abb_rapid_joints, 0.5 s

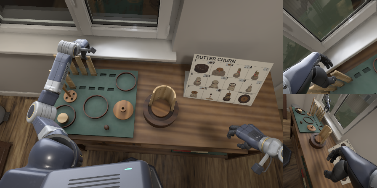R joints 91 97 -94 100 126 -61 -55, 404 -340 353, 0 0 -100, 57 82 0, 32, tips 15 23 124, 24 70 126, 6 70 125, -10 40 66, -22 38 59. L joints 60 59 -60 62 42 -62 12, 602 487 238, 0 0 -100, -95 -32 0, 32, tips 15 -23 125, 23 -70 126, 7 -70 126, -10 -40 66, -21 -39 60. Torso joints 731. Base. Camera 123 -34 1195, 36 14 -92, 38 -93 0
T_ROB_R: MoveAbsJ [90.6,96.7,-93.7,100.0,125.5,-61.2,-54.9], vmax, fine, tool0;
T_ROB_R: g_MoveTo 31.8;
T_ROB_R: Set_thumb [14.8,23.3,124.5];
T_ROB_R: Set_index [24.1,70.4,125.9];
T_ROB_R: Set_middle [6.2,69.9,125.0];
T_ROB_R: Set_ring [-10.0,39.9,65.9];
T_ROB_R: Set_little [-21.7,38.5,59.5];
T_ROB_L: MoveAbsJ [59.6,59.4,-60.4,62.5,42.1,-61.8,11.5], vmax, fine, tool0;
T_ROB_L: g_MoveTo 31.7;
T_ROB_L: Set_thumb [14.8,-23.5,124.7];
T_ROB_L: Set_index [23.5,-69.9,125.7];
T_ROB_L: Set_middle [6.5,-70.5,125.9];
T_ROB_L: Set_ring [-9.6,-39.8,65.8];
T_ROB_L: Set_little [-21.1,-39.1,59.7];
Set_torso [731.3];
Set_base [0.0,0.0,0.0];

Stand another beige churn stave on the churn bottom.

T_ROB_R: Set_thumb [14.9,22.9,124.4];
T_ROB_R: Set_index [23.3,71.3,125.9];
T_ROB_R: Set_middle [6.2,69.4,124.9];
T_ROB_R: Set_ring [-10.0,39.8,65.9];
T_ROB_R: Set_little [-21.5,38.5,59.5];
T_ROB_L: MoveAbsJ [58.6,56.4,-60.8,59.3,40.0,-57.3,11.0], vmax, fine, tool0;
T_ROB_L: Set_thumb [14.9,-23.4,124.7];
T_ROB_L: Set_index [23.4,-70.1,125.5];
T_ROB_L: Set_ring [-9.7,-40.0,65.1];
T_ROB_L: Set_little [-20.9,-39.0,59.9];
